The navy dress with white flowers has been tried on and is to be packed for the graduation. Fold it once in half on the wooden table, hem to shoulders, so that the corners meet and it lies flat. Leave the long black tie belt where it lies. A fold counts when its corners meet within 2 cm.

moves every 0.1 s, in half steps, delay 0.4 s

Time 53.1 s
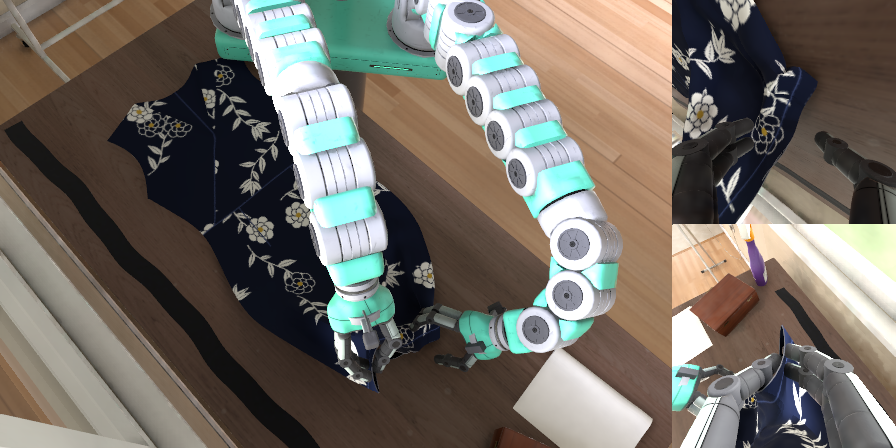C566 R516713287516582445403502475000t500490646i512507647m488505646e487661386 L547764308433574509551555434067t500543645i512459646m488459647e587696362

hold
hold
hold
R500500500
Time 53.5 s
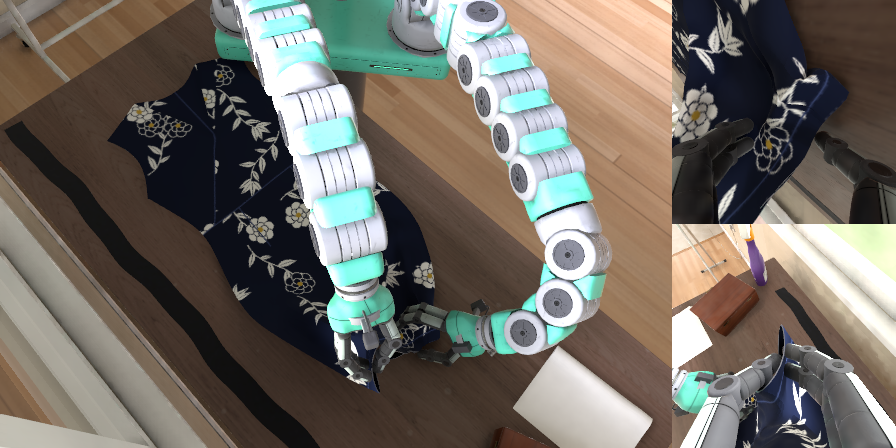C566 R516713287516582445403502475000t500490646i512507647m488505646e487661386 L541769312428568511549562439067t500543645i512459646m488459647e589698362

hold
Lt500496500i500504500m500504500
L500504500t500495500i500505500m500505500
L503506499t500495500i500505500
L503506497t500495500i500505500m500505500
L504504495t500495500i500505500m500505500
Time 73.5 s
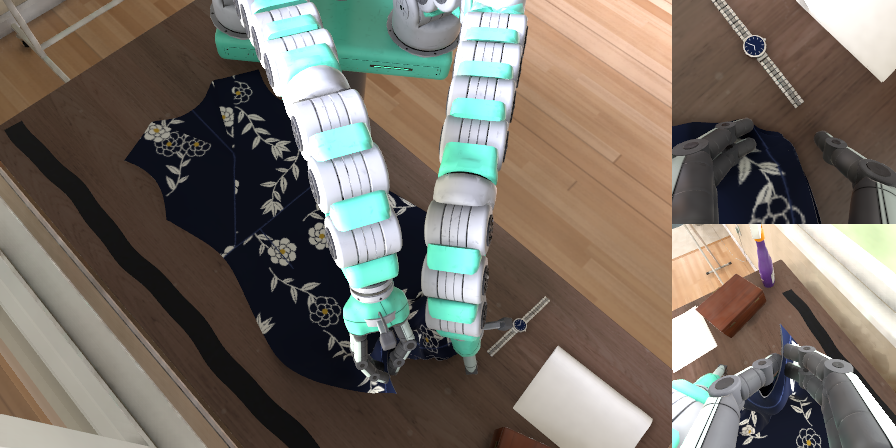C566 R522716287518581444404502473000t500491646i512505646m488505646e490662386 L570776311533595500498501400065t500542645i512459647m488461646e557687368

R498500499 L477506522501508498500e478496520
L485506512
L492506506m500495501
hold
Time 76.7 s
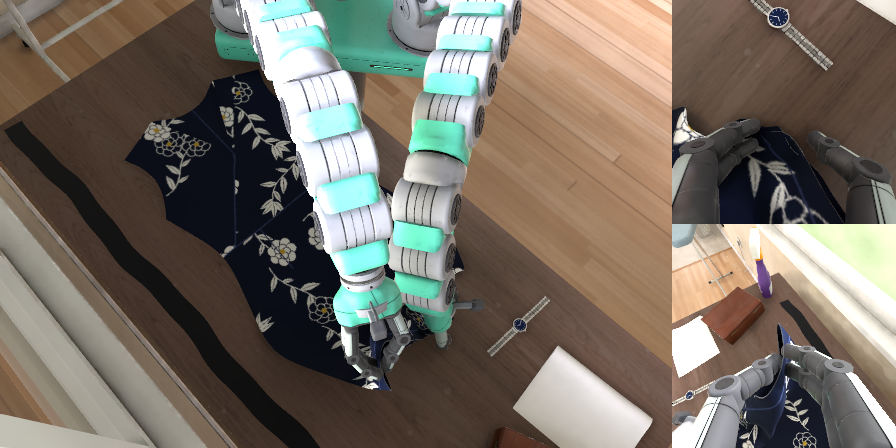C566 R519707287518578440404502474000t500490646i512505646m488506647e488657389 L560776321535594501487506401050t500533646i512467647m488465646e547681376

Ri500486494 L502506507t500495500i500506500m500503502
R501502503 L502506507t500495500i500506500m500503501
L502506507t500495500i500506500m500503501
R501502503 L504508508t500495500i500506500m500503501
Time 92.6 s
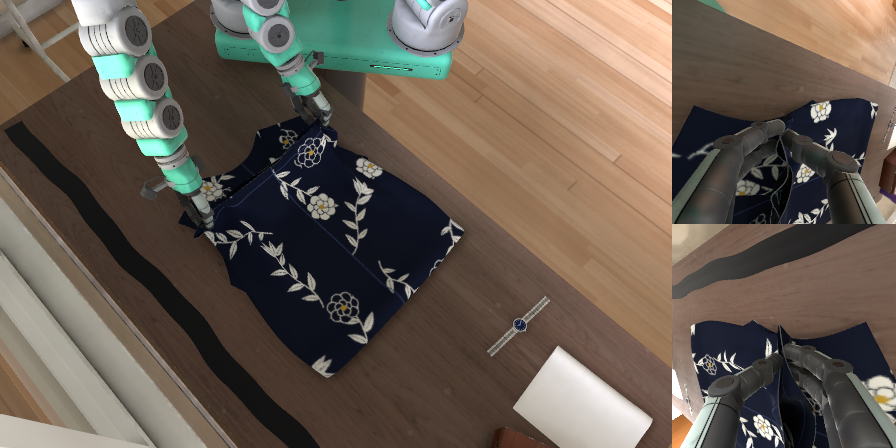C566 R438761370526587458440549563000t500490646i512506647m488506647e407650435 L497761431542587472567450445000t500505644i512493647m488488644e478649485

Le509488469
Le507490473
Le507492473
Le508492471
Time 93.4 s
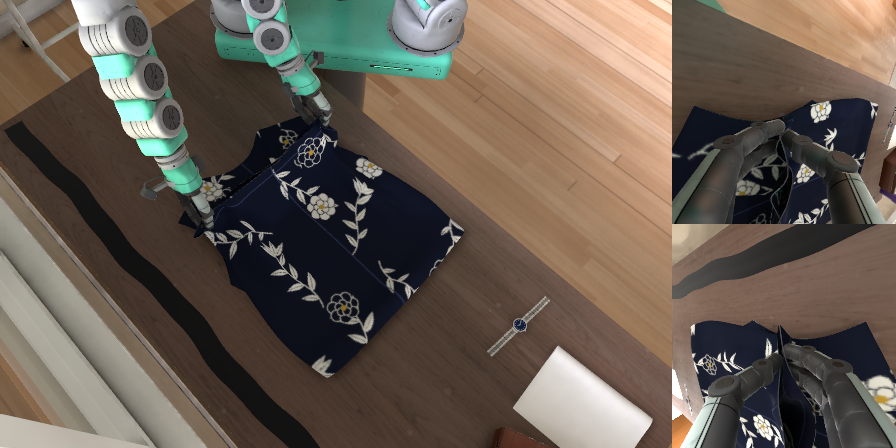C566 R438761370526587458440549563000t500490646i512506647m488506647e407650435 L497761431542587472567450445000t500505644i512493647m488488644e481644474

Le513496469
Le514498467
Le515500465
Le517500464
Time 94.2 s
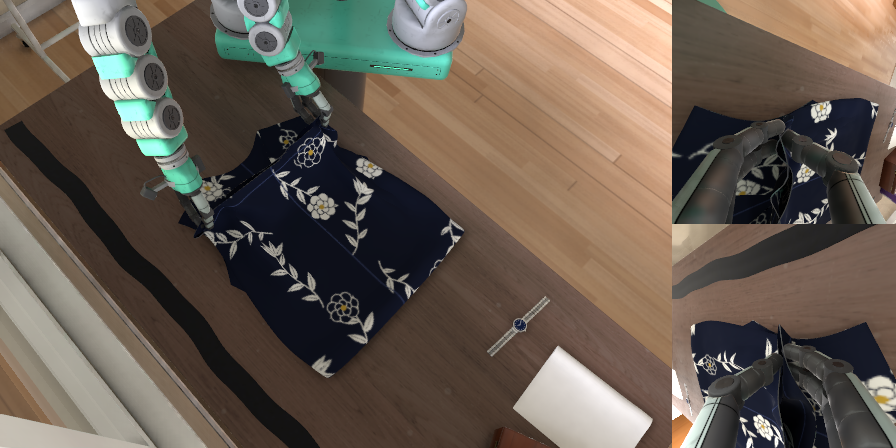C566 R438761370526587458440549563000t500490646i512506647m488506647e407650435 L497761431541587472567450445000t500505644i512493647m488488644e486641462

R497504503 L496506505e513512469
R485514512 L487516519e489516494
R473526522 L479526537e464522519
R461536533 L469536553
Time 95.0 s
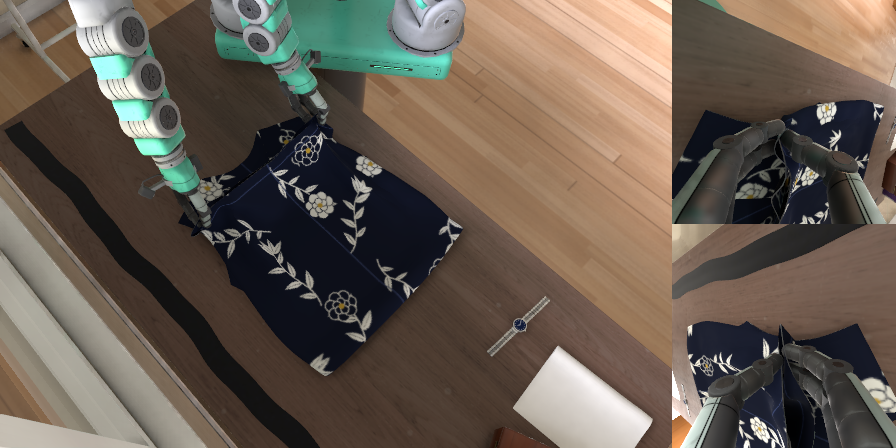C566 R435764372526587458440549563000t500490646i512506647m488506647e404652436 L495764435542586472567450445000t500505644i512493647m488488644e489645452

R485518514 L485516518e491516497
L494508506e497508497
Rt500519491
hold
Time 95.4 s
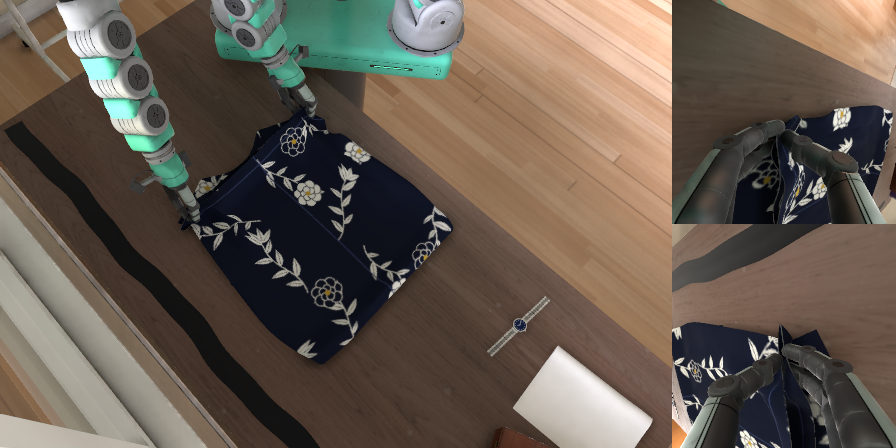C566 R428771379526587458440549563000t500491646i512506647m488506647e395658440 L488772445543586472567449445000t500505644i512493647m488488644e478652460

hold
hold
R499500502
hold
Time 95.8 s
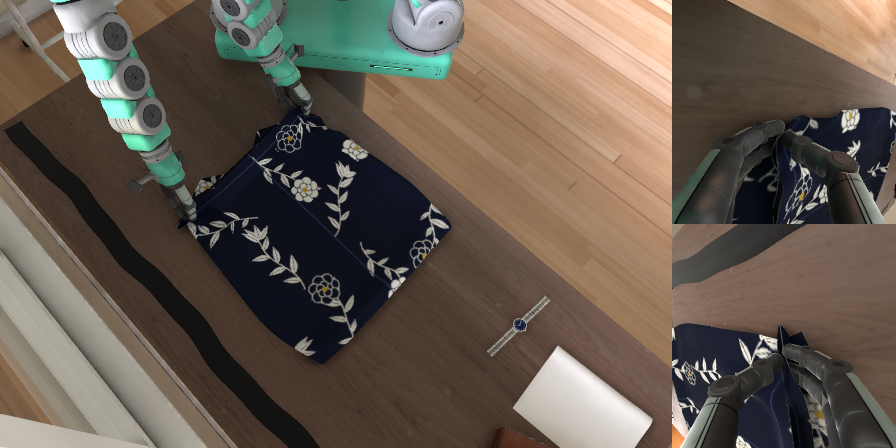C566 R426774381526587458440549563000t500491646i512506647m488506647e393660441 L486774448542586472567450445000t500504643i512493647m488488645e477654459

R502500501 L496500499
R504500499 L491500495
R504500499
hold
hold
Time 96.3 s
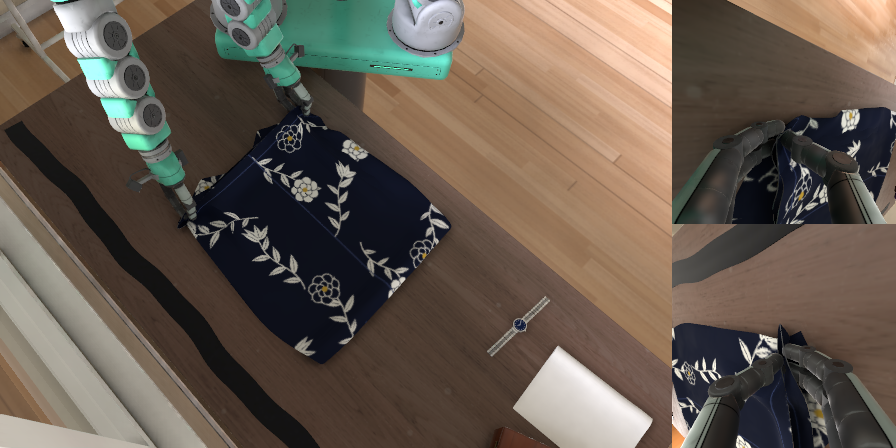C566 R426774381526587458440549563000t500491646i512506647m488506647e393660441 L486774448542586472567450445000t500504643i512493647m488488645e477654459

R500502500 Lt500488494
Rt500513493i500491495m500492495 Lt500494496i500509495m500503498
Rt500499497i500504498m500505498 Lt500507500i500497498m500496500
Rt500487499i500515499m500516500 Lt500518502i500486499m500489502
Rt500484500i500517500m500517500 Lt500521503i500484500m500488502
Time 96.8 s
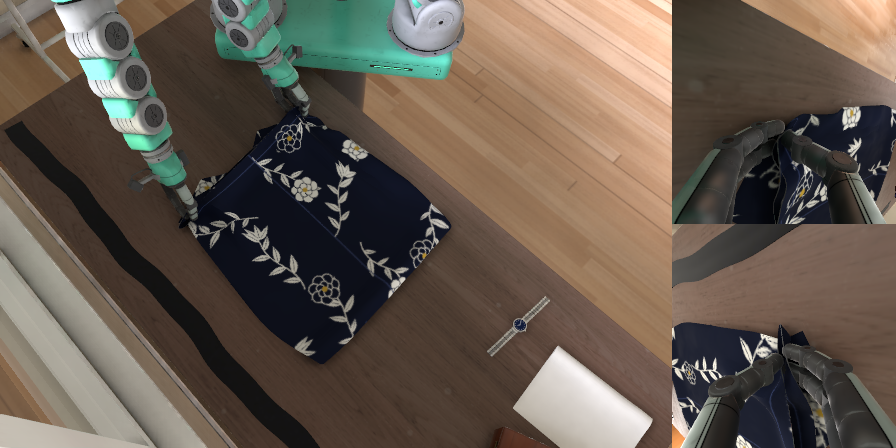C566 R426774381526587458440549563000t500491646i512506647m488506647e393660441 L485774447542586473567450445000t500504643i512492647m488488645e477655458

Rt500485501i500516501m500515501 Lt500517502i500485501
Rt500493500i500508500m500507500 Lt500508501i500492501m500496501
Rt500498500i500502500 Lt500502500i500497500
hold
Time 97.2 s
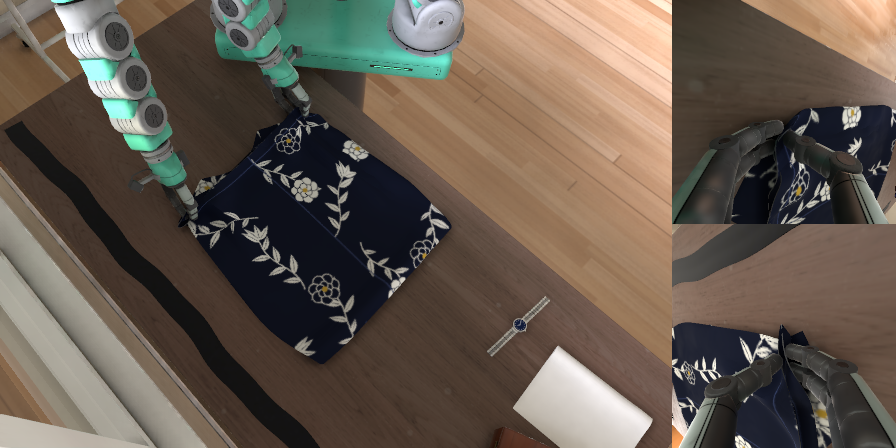C566 R426774381526587458440549563005t500488644i512510646m488511646e393660440 L485774447542586472567450445006t500510643i512490646m488485645e477654459

hold
Lm500499500
Rm500502501 Lm500498500
hold
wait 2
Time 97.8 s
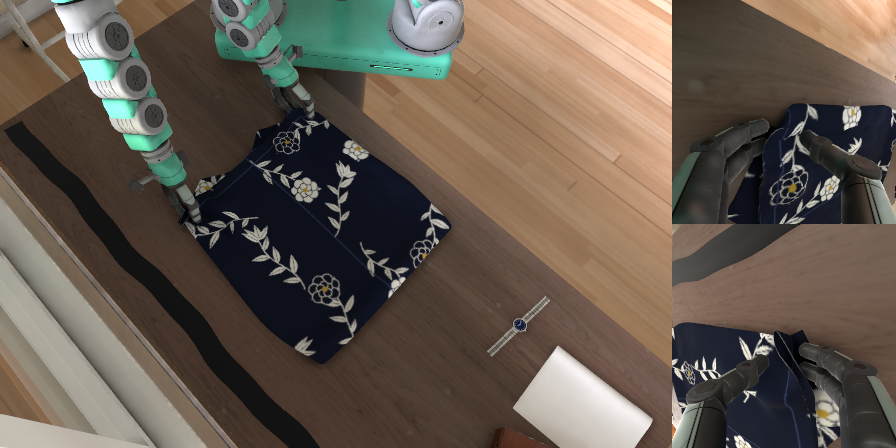C566 R426774381526587458440549563032t500475645i512524647m488523647e393660440 L485774447542586472567450445032t500526646i512476647m488477646e477654459

R490498509 L491498507504498499500
R475494523m500502500 L477494517511496498500
R462474531m500502500 L465478522518496496500
R456452533m500501500 L460458518523494495500m500500501
R460428524m500499500 L462436499522494497500m500501500
R466412511e493446568 L468424482518496498500m500501500
R473414503e499450557 L472422471513498498500
R478424501e502458543 L476432471510498497500
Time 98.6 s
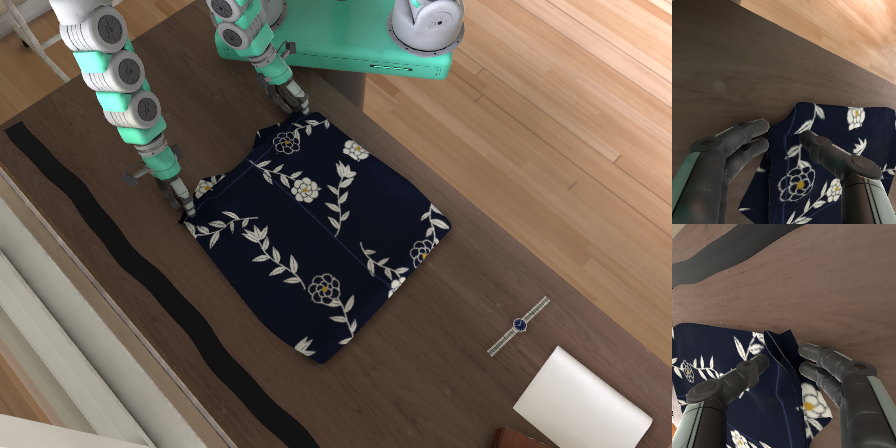C566 R422772385526587458440549563032t500475645i512524647m488525647e390658446 L481772450544588480568453443033t500525646i512476647m488475646e477655455

R486440497e505466529 L483446475508498496500
R490456499e503476520 L489462483
R492476497e500486511 L493478489501500498500
Re501494504
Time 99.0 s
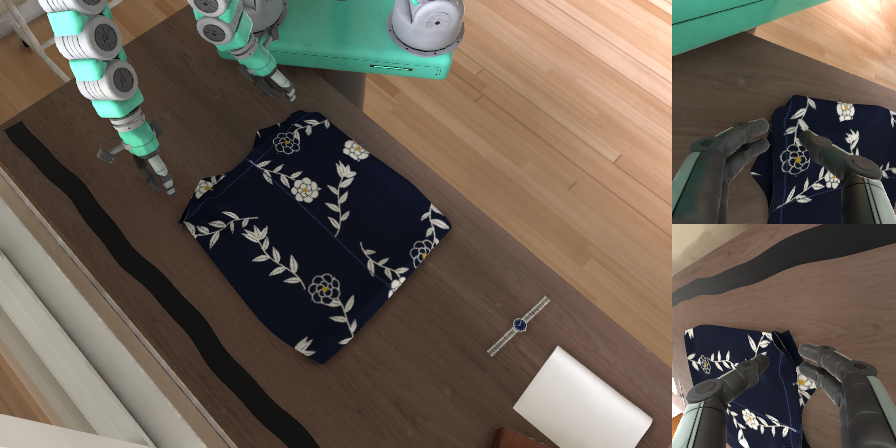C566 R415756388526587458440549563032t500475645i512524647m488524647e389648459 L474758448545589493569460439033t500525646i512476647m488476647e484649446

R500498500
L500500500
L500500500500500500500
hold
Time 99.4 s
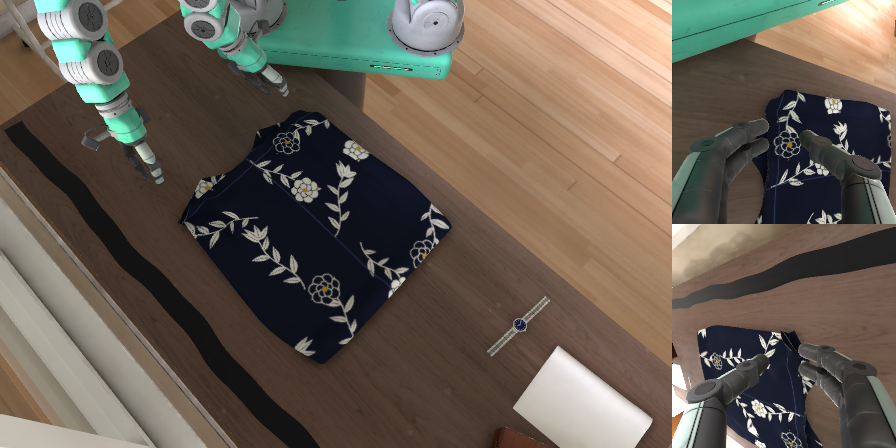C566 R413747388526587458440549563032t500475645i512524647m488524647e390643463 L471749444547588497569462439033t500525646i512476647m488476647e486646444

R506502496500498500500 L506502500504500501500
R524508485501490503500 L524508498508498503500
R543518473504480506500 L546518497514496507500
R563532461508470507500 L565528495522494510500
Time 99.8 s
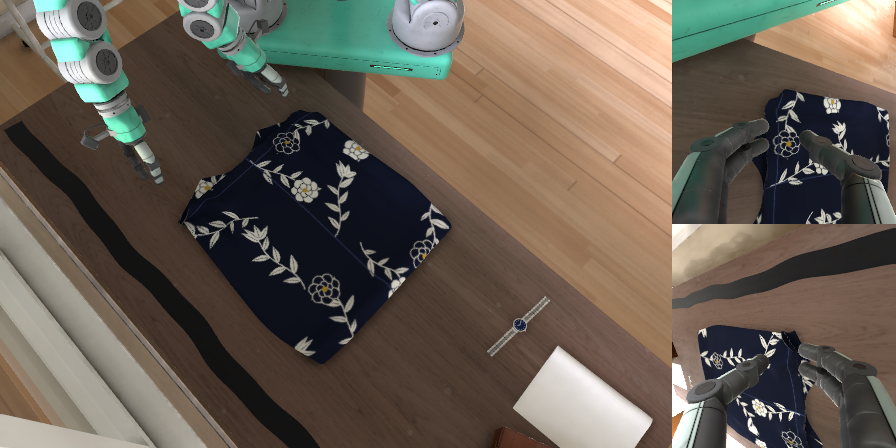C566 R413746388526587458440549563032t500475645i512524647m488524647e390643463 L471749444547588497569461439033t500525646i512476647m488476647e486646444

R574544454510466508500 L574534494525494513500e609536420
R576552453508464507500 L579540494527494514500
R573554456506466506500 L575542497526494511500
R564554463507470505500 L565542497525494509500e576528448
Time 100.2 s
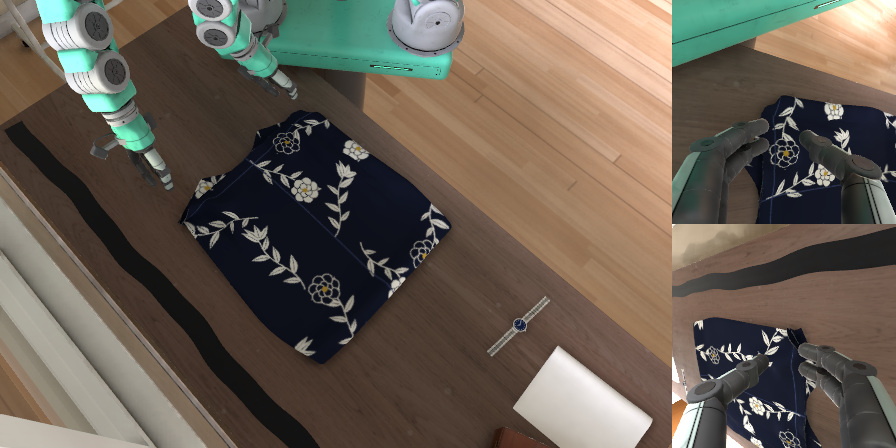C566 R419749385528588462433546558032t500475645i512524647m488524647e392643458 L478752444544590504571468437033t500525646i512476647m488476647e492647439

R552548467505474504500 L552536497518494509500e546510465
R538536475503480503500 L540530495514496507500e532506475
R528528487501488503500 L528520499511498506500e526510480
R511514493 L513508498506498502500
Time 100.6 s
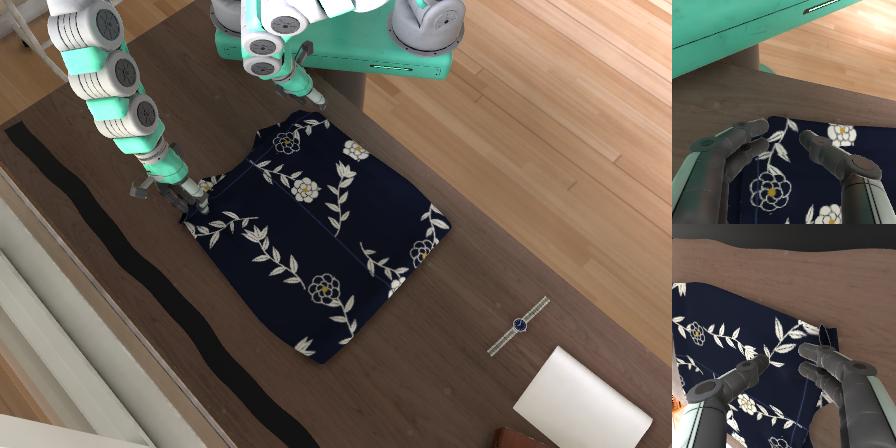C566 R434760376532591476419540542032t500475645i512524647m488524647e399650438 L493760444536591521575485436033t500525646i512476647m488476647e514655424

hold
hold
R500500500500500500500 L500500500
R498506499506498500500 L499508502
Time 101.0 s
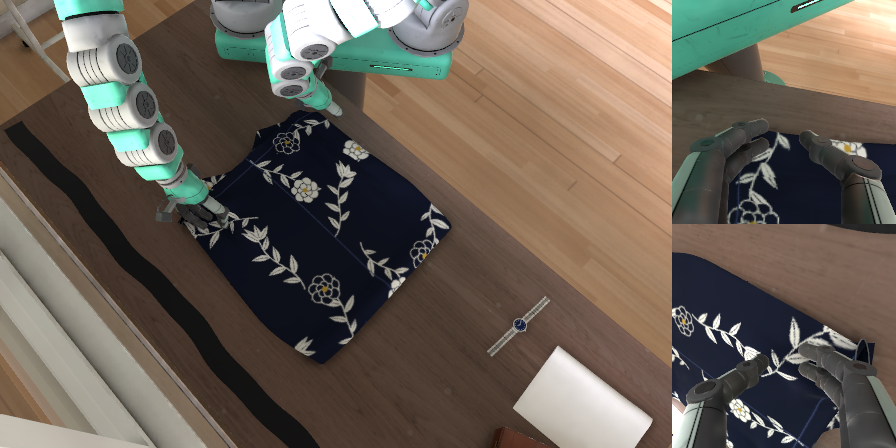C566 R441767372533593482413538533032t500475645i512524647m488524647e405656426 L500766444532590531577494437033t500525646i512476647m488476647e521657419

R490520499520496497500 L494528504
R484530498527494497500 L489542507
R482528502518496498500 L491542507
R483522507 L494530504
R478512507 L499518502
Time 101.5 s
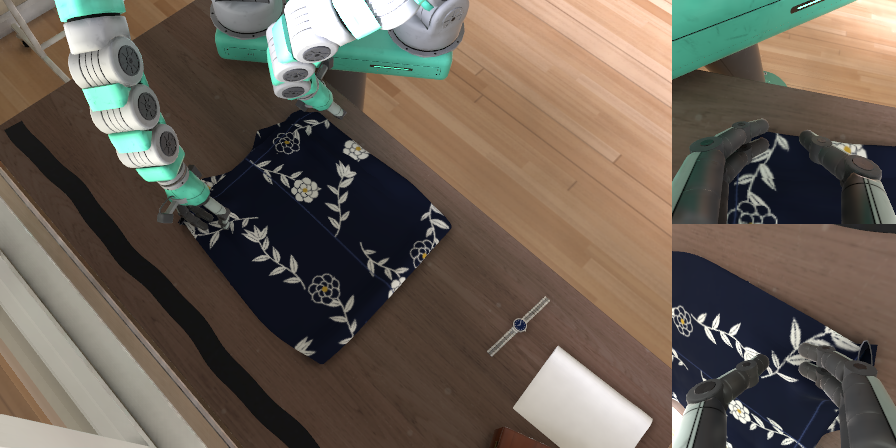C566 R441767371533593483413537533032t500475645i512524647m488524647e406657425 L500766443532590531578494437033t500525646i512476647m488476647e522657418

R476506507 L497510501
R476502507 L492504504
R478500507 L487502506
R478500507 L487502508m500498501
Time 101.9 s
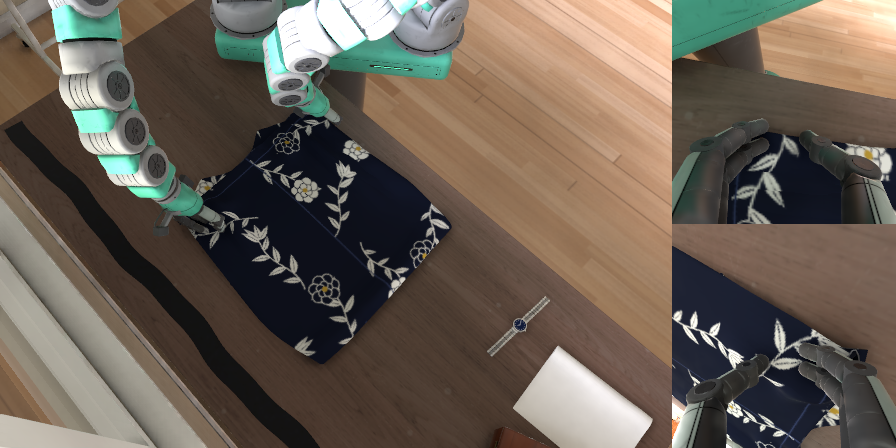C566 R437772372536593495413535535032t500475645i512524647m488524647e405663419 L499774445532589531578494437033t500525646i512476647m488476647e516662417

R478500507 L488502509
R478500507 Lm500496501
R481500506
Lm500495501
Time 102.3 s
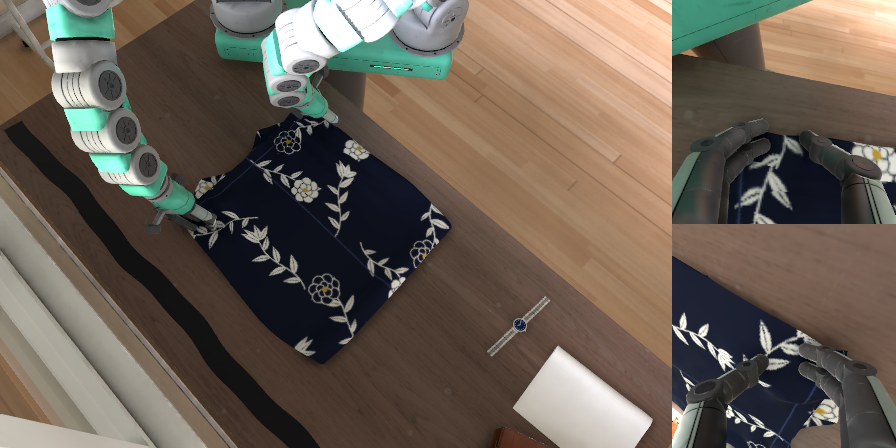C566 R433773374535593495413535535032t500475645i512524647m488524647e402663421 L498775445532590531578494437032t500525646i512476647m488478646e514663417

hold
Lm500494502
hold
R500496500 L498496499
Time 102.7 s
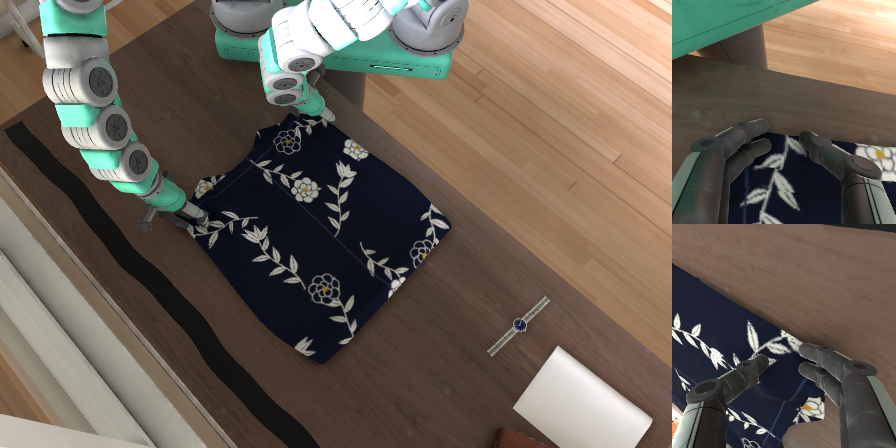C566 R429773375535593495413535535032t500475645i512524647m488524647e399663423 L496775447532590531578494437031t500525646i512476647m488479646e513663418

R499484502 L496486501498500499500m500494502
R496468505500504500500 L491468501494502500500
R489448513495510502500 L478448501485502501500m500501500
R484444520492516504500e485452560 L466440501475504500500m500503499
R480456527488520504500 L456452504468506499500
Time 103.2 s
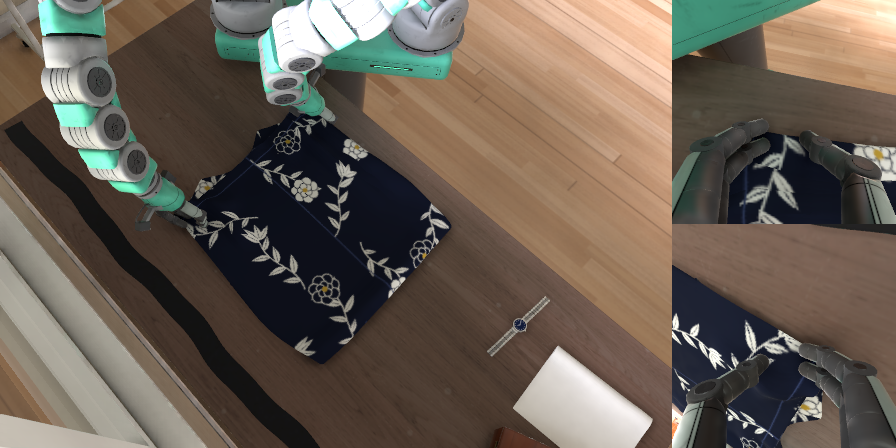C566 R428773375535593495413535535032t500475645i512524647m488524647e399663423 L496775447531590531578495437033t500525646i512476647m488476647e513663418

R478470526489522502500 L453468502466506501500
R479484531489522502500 L452480504466506501500m500501499e432460584
R478488526487522502500 L453486502466506501500
R482492528487520500500 L456490504468504499500
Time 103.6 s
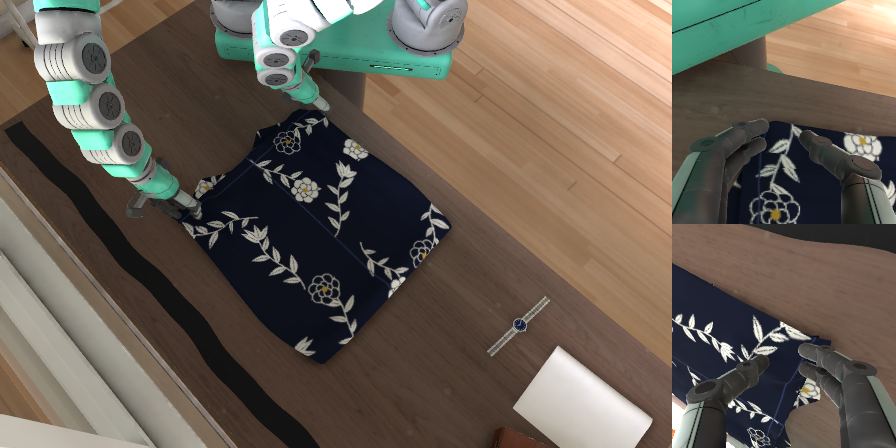C566 R426764377533594490415534539032t500475645i512524647m488524647e398655430 L492766446531592521577489437034t500525646i512476647m488474648e511653425

R481494523489518500500 L463494502472504501500
R487498519492514499500 L470496502477504500500
R489498513494510500500 L478496501483504500500
L487498500491502501500
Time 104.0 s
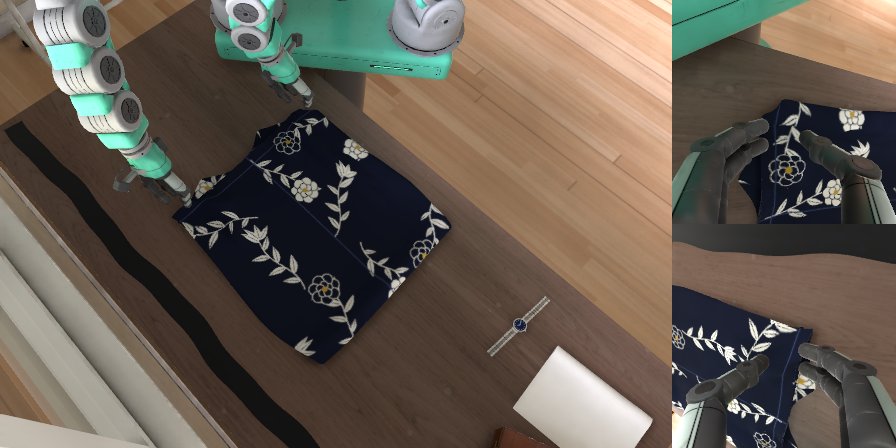C566 R422760382528593477421536549032t500475645i512524647m488524647e395649442 L482761446532595497574473438033t500525646i512476647m488476646e497643443

hold
R500500500
hold
R504500495503500499500 L504500499504500501500
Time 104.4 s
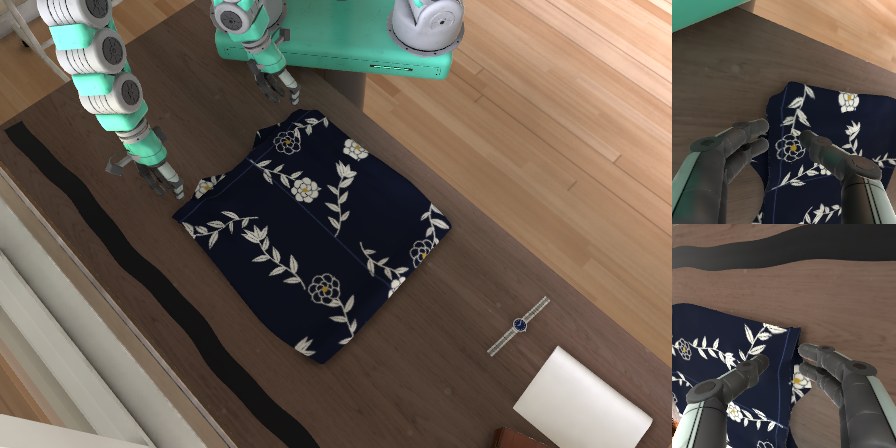C566 R419759386524592468426539555032t500475645i512524647m488524647e394647449 L476760446532593481572463442033t500525646i512476647m488476646e487641457

R514504484511498498500 L518502498513498500500
R525508471520496497500 L535508496522496499500
R534514457527496495500 L549512494530494500500
R543518451534494493500 L558516493536494500500
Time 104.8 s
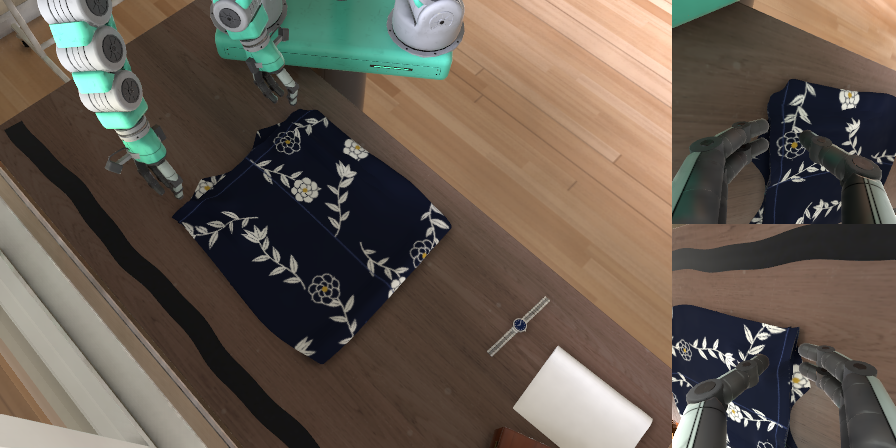C566 R419759386525591468426539555032t500475645i512524647m488524647e394647449 L475760446531593480572463442033t500525646i512476647m488476646e486641458

R546518446536494494500 L561518494540494499500
R546520446536494494500 L562520492541494498500
R545524446536494494500 L562524492539494497500
R540532453532496494500 L553530493534494499500
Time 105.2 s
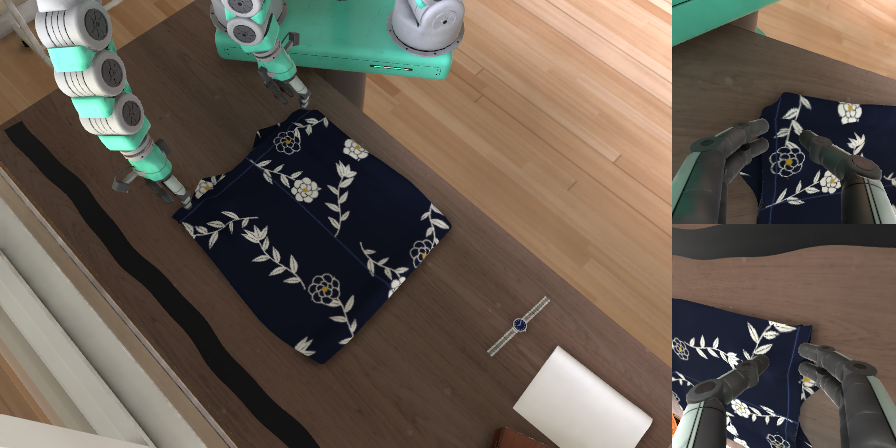C566 R424761380529594483426533559032t500475645i512524647m488524647e397649439 L483761446531595496574473439033t500525646i512476647m488476646e495642446

R530546468522496497500 L535544496523496500500e541562444
R516554484511498500500 L518550498511498498500e508552467
R505544493 L506542500
R501526496 L499526502
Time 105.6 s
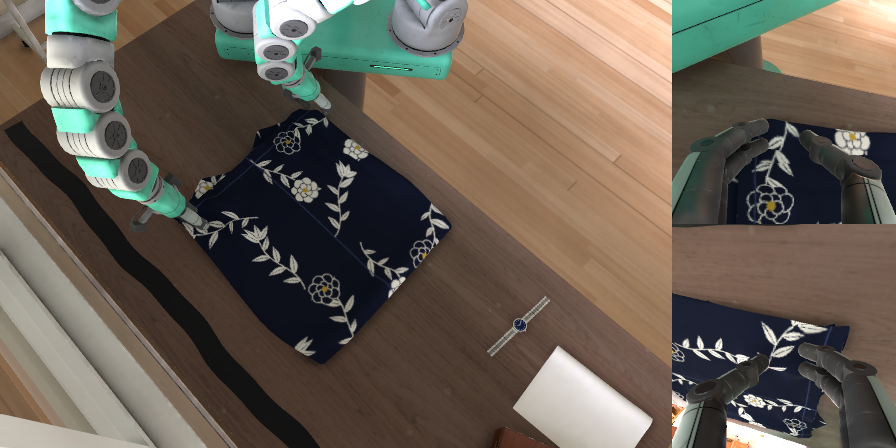C566 R433765370535593508425522562032t500475645i512524647m488524647e408657415 L495766445532592523577490437033t500525646i512476647m488476646e512652425

R503510492 L494510504
R505502487 L492504506
R506502483 L489502507m500499501
R505502485i500502501 L489500507
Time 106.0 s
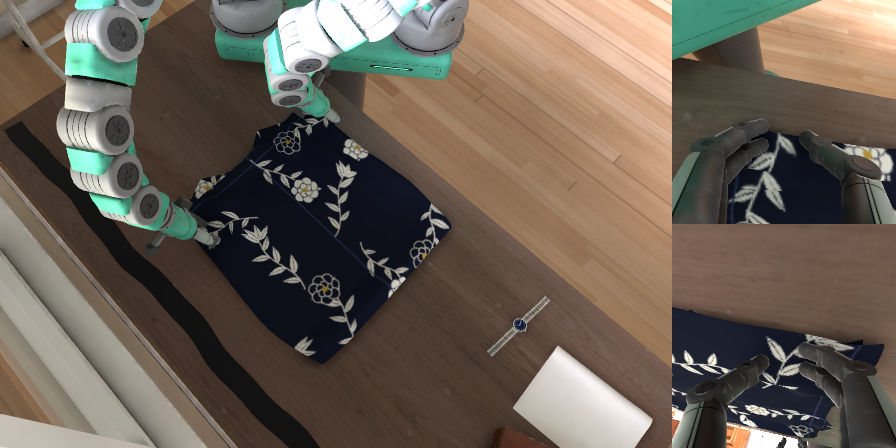C566 R436774368536592516425518563032t500475645i512524647m488524647e415667403 L499775445532589531577494437033t500525646i512476647m488476646e516663417

Lm500497502
R503500499 L497498503m500496502
R501488503 L497486501
R495472507496500501500 L492470499497500503500m500496501
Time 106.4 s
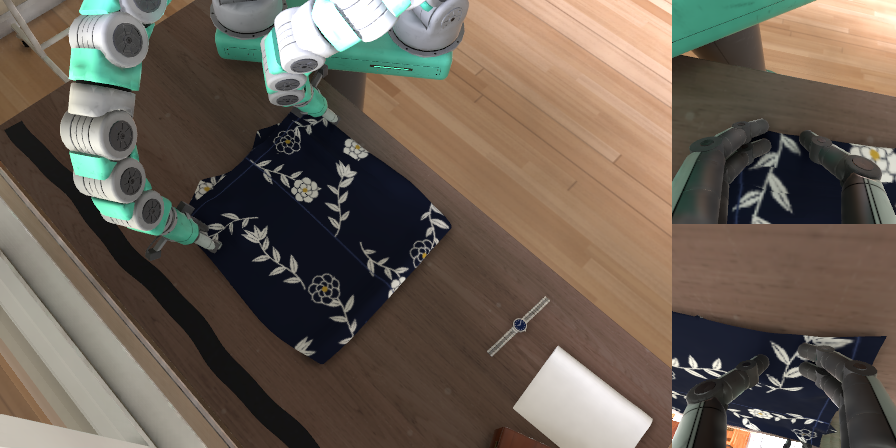C566 R437774365535592516425518563031t500475645i512523646m488524647e416668402 L497775446532590531577494437031t500525646i512476647m488479645e514663417

R484450522487502502500 L480448495488500504500m500498500
R470438538477504505500i500500499 L469438491481502506500m500500499
R460444547472506507500e443424603 L460448488476504508500m500501499
R454458552468506506500e443438609 L455462488473504510500
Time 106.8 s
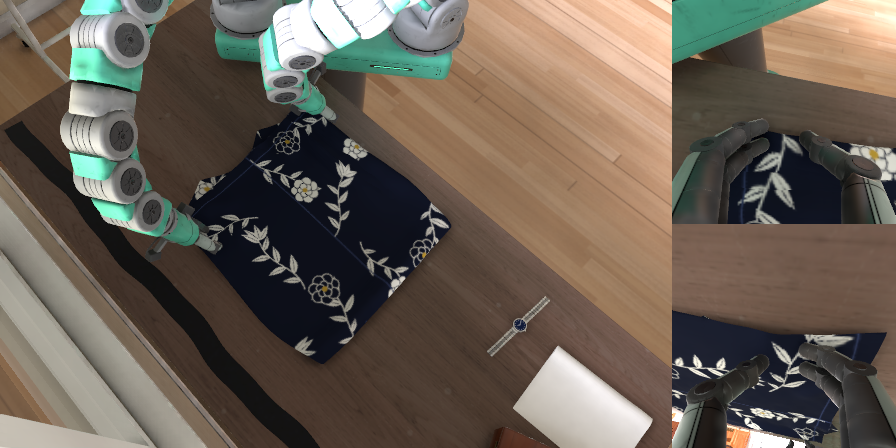C566 R437773365535592515425518563032t500475645i512524647m488524647e417668401 L497773447532590531577494437033t500525646i512476647m488476647e514662418

R451470555468506506500 L453470488471502511500
R454474554468504506500 L453474488471502511500
R459476549470504506500 L458478487473502510500
R463482544473504503500 L462482489476504508500
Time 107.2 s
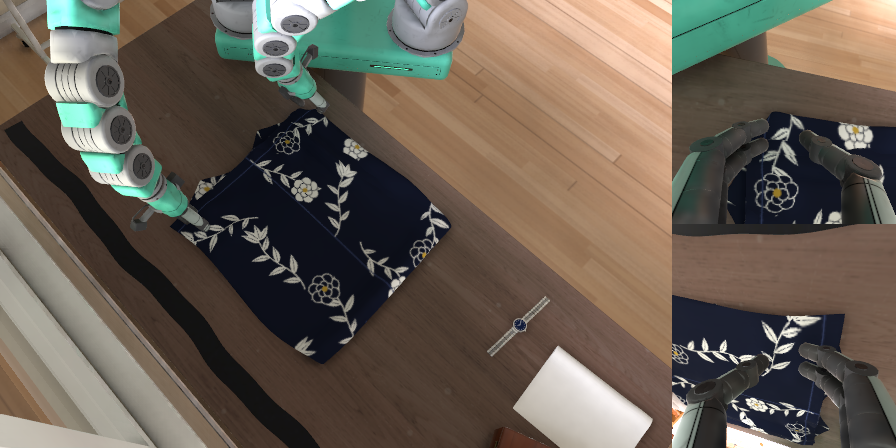C566 R431762372531595499426525562032t500475645i512524646m488524647e409655416 L490763444527595517577489437033t500525646i512476647m488475646e514651426

R470486538478504503500 L468486493480504508500
R477490528485502501500 L479488495485502505500
R489494513491502501500 L488494498492500504500
R497498503
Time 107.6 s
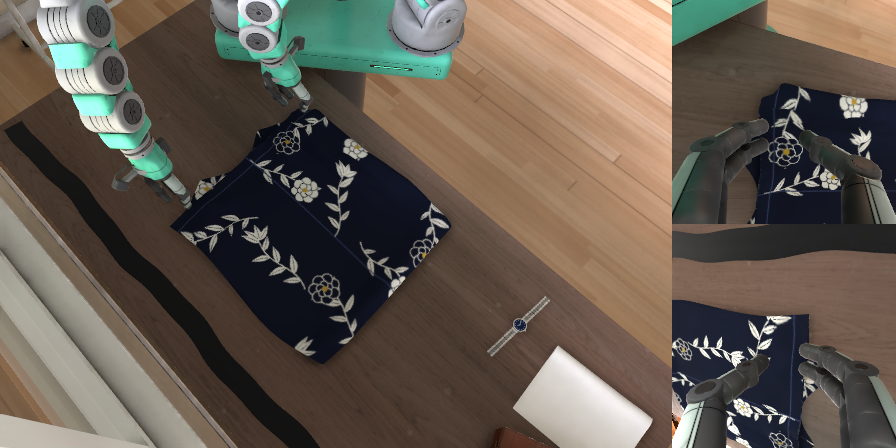C566 R423757382526594477426534557032t500475645i512524646m488524647e400646438 L480758441521598498577482439033t500525646i512476647m488476646e507641438

hold
L500500500
hold
hold
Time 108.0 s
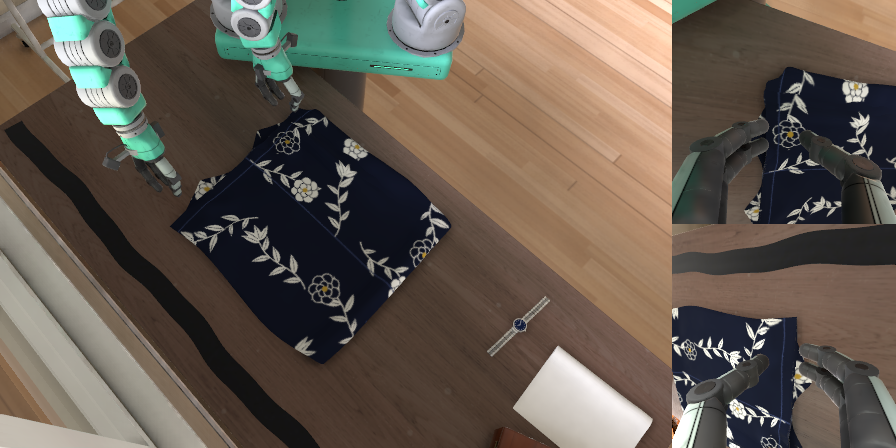C566 R419756386524591467426539555032t500475645i512524646m488524647e396644450 L476756440517598489577479439033t500525646i512476647m488476646e502637446

Re506496496
Re510492491
R503504492507498498500
R507508481516496497500
R511516468525496494500
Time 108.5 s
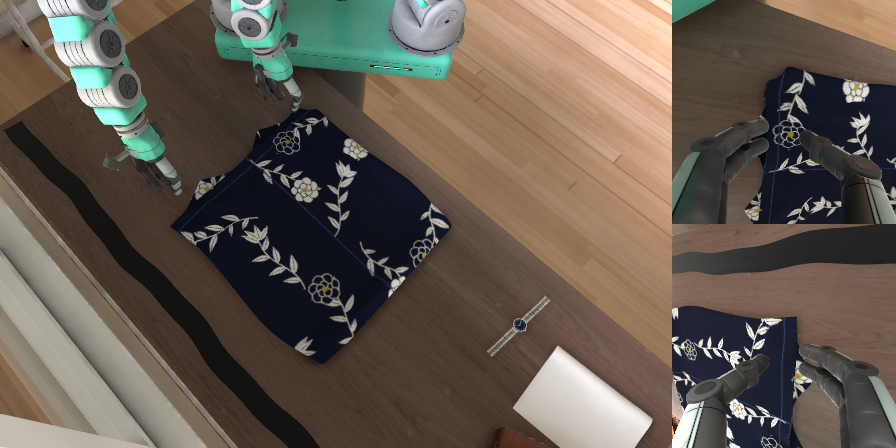C566 R419756386524591467427539555032t500475645i512524646m488524647e395644450 L476756440517598489577480439033t500525646i512476647m488476646e502637446

R515520457532494492500
R521526452537494492500
R522526450539494492500
R520530454539494492500
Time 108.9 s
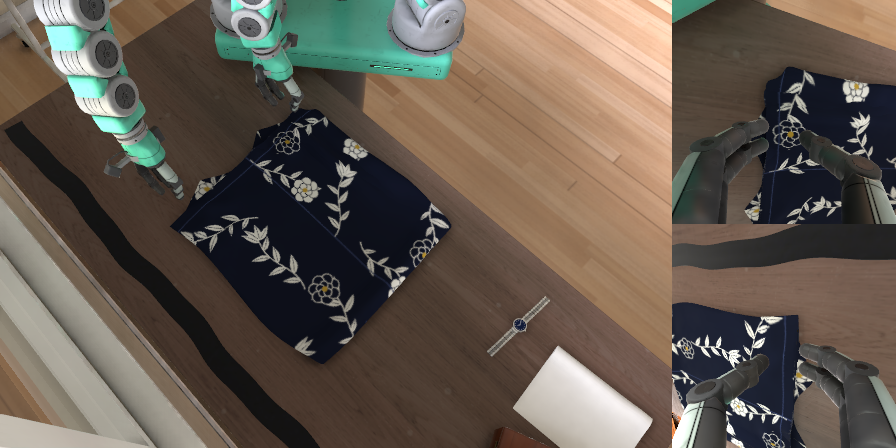C566 R420757384526593475426536557032t500475645i512524646m488524647e397644445 L476756440517598489577480439033t500525646i512476647m488476646e502637446

R520534454537494492500
R518542462529494495500
R511554476518496498500
R500500500500500500500
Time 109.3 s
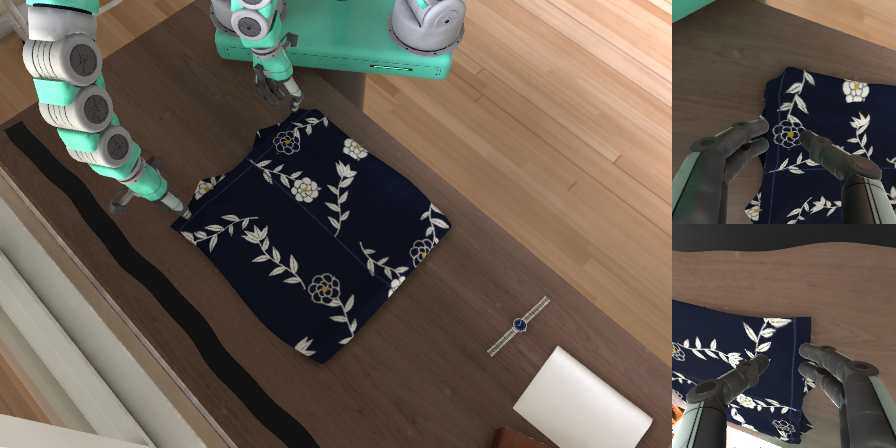C566 R424762375533594500426526562032t500475645i512524646m488524647e402651424 L476756440517598489577479439033t500525646i512476647m488476646e502637446

hold
hold
hold
hold
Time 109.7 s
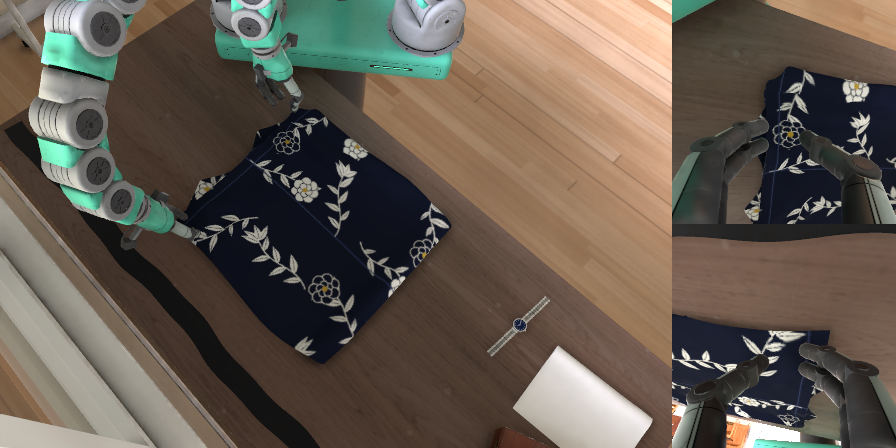C566 R426770370537591518424518563032t500475645i512524646m488524647e409663404 L476756440517598489577479439033t500525646i512476647m488476646e502637446

L503498499
L521484495500496500500
L544466490501492503500
L567450485501488503500
R500502500 L581440480503486503500
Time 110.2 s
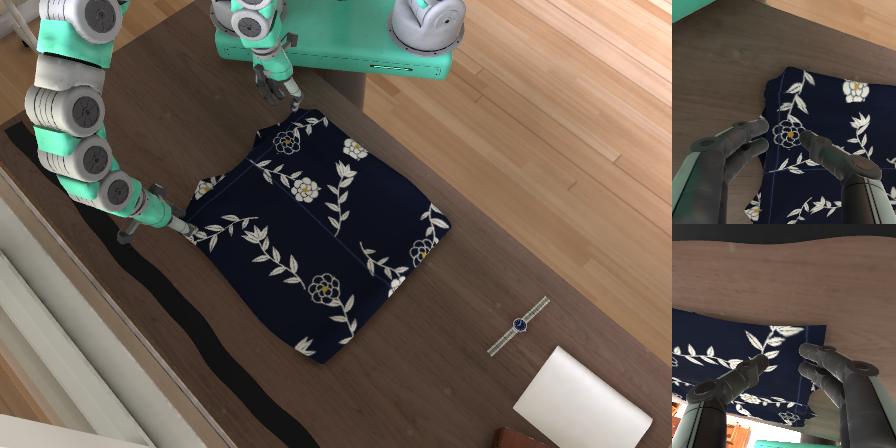C566 R426766370536592515425520563032t500475645i512524646m488524647e408660407 L476756440517598489577480439033t500525646i512476647m488476646e502637446

R501514498502500501500 L591436477504484501500
R502526494504500499500 L597440477504484501500
R502536494506500500500 L597444477504482501500
R502536494504500499500 L600448476504482499500e625486500
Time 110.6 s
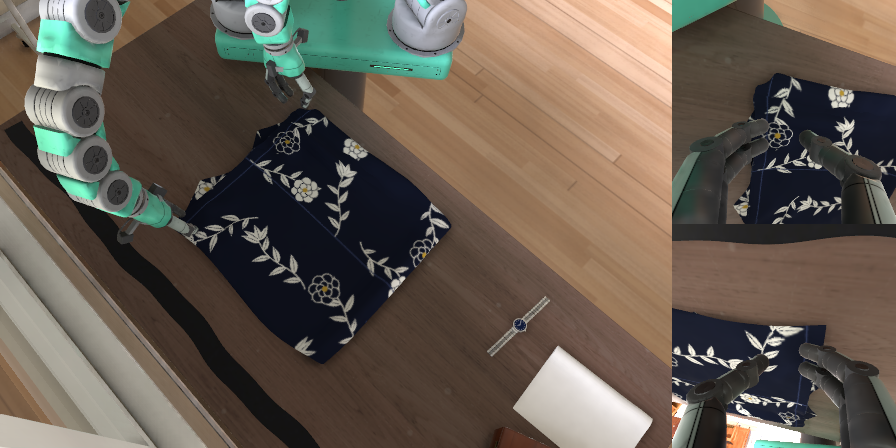C566 R426766370536592515425520563032t500475645i512524646m488524647e408660407 L484750439516598490580481443033t500525646i512476647m488476646e513632445

R501528496 L595454476504484499500e614494502
R502518501 L586462477503484499500e599498507
R505508504 L572470481503486499500e577498510
R509502505 L557480484503490499500
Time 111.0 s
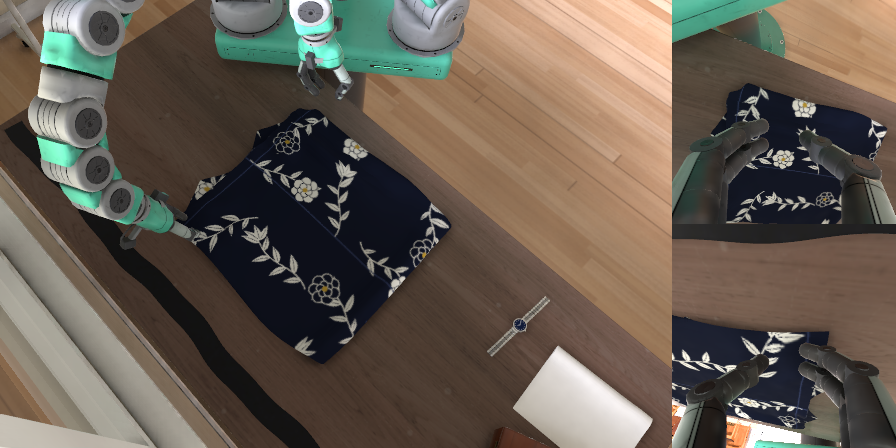C566 R426770370537591518425518564032t500475645i512524646m488524647e408664404 L503738434513599494586485452033t500525646i512476647m488476646e540626445

R511500506i500500501 L535490491
R508502507
R505502504 L503498499501498498500
R502498501
